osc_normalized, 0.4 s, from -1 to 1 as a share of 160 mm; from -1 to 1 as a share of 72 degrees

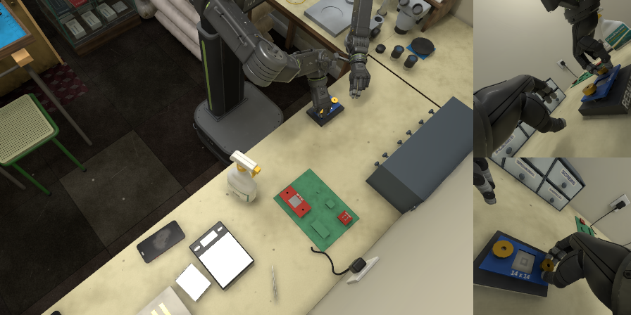R 478 -26 867, 0 0 -100, 94 -35 0, 17, tips 12 23 104, 20 53 105, 5 51 105, -9 36 47, -18 35 43. L 516 114 879, 49 -51 -71, -49 51 -71, 38, tips 13 -14 105, 20 -65 105, 5 -64 105, -8 -34 55, -18 -33 50. Base. Camera 783 -713 1903, -32 29 -90, 67 75 0

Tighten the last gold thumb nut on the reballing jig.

[-0.003, -0.001, -0.007, -0.002, 0.000, 0.019, 0.54, -0.028, -0.106, 0.032, 0.009, 0.064, 0.018, 0.003, 0.038, 0.013, 0.000, 0.000, 0.000, 0.000, 0.000, 0.000, 0.000, 0.000, 0.000, 0.000, 0.000, 0.000, 0.05, 0.000, 0.000, 0.000, 0.000, 0.000, 0.000, 0.000, 0.000, 0.000, 0.000, 0.000, 0.000, 0.000, 0.000, 0.000, 0.000, 0.000, 0.000]
